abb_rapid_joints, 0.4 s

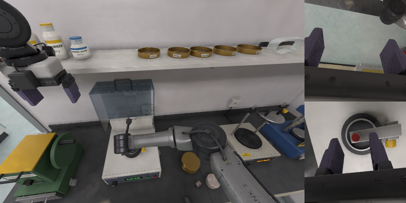R joints 85 1 -106 81 -128 71 -88, 593 88 1160, 56 0 -83, -1 -100 0, 44. L joints 115 39 -81 86 109 -115 53, 517 235 1546, 0 0 -100, 0 -100 0, 94. Torso joints 580. Base. Camera 244 -10 1739, 76 -9 -65, -11 -99 0
T_ROB_R: MoveAbsJ [85.5,1.4,-106.4,80.8,-127.8,70.6,-87.6], vmax, fine, tool0;
T_ROB_R: g_MoveTo 43.7;
T_ROB_L: MoveAbsJ [114.7,39.4,-80.9,86.5,109.2,-115.2,52.9], vmax, fine, tool0;
T_ROB_L: g_MoveTo 94.0;
Set_torso [580.2];
Set_base [0.0,0.0,0.0];

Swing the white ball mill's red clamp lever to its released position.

T_ROB_R: MoveAbsJ [82.1,-0.7,-107.8,72.7,-128.7,65.9,-90.7], vmax, fine, tool0;
T_ROB_R: g_MoveTo 29.7;
Set_base [0.1,0.0,0.0];
